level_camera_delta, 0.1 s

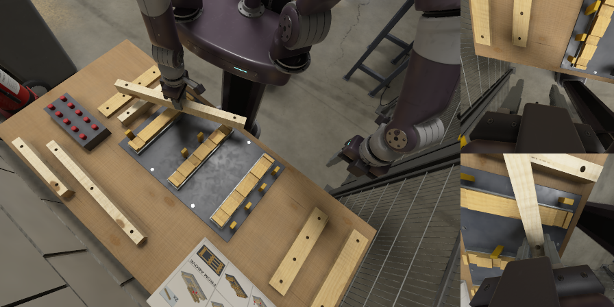R -131 649 433, -1 100 0, 29 0 96, 28. L 346 537 166, 1 100 0, -79 1 62, 55. Base. Camera 768, 7 93 35, 100 -7 0

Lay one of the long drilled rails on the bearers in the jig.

R553496476499515499490 L500500499500500500500
